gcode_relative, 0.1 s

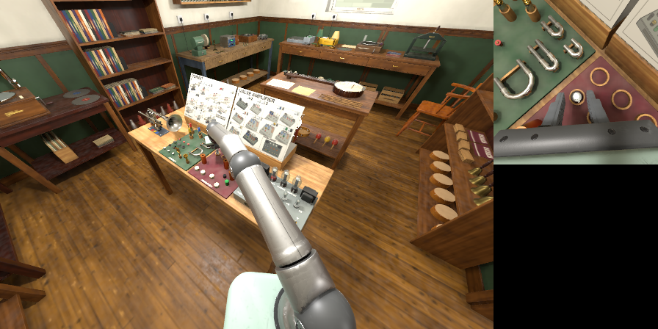R 771 401 77, 47 17 -87, 34 -94 0, 34. Head 5 46. Camera 13 156 718, 70 6 -72, 8 -100 0

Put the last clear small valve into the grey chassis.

G91 G1 X0.9 Y0.3 Z-8.0
